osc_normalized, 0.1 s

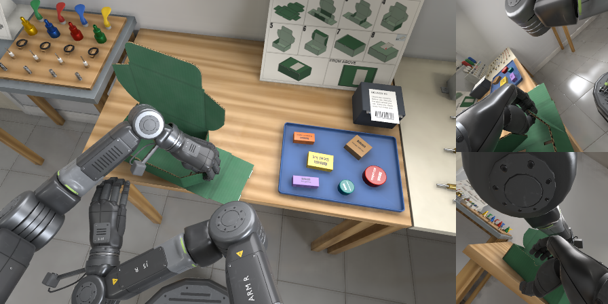R 404 147 877, 76 7 -64, 64 6 77, 60, tips 14 9 125, 21 84 125, 4 85 125, -12 85 121, -28 87 110. L 483 -67 842, -3 -10 -99, 26 96 -10, 0, tips 10 -44 121, 20 -52 121, 4 -52 124, -13 -52 120, -27 -60 109. Base. Camera 200 -151 1528, 46 3 -89, 4 -100 -1

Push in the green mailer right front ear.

[0.004, 0.000, -0.002, 0.000, 0.000, 0.000, -0.25, 0.000, 0.000, 0.000, 0.000, 0.000, 0.000, 0.000, 0.000, 0.000, 0.000, 0.000, 0.000, 0.000, 0.000, 0.000, 0.022, 0.000, 0.001, 0.000, 0.000, 0.000, 1.00, 0.000, 0.000, 0.000, 0.000, 0.000, 0.000, 0.000, 0.000, 0.000, 0.000, 0.000, 0.000, 0.000, 0.000, 0.000, -0.028, 0.000, 0.000]
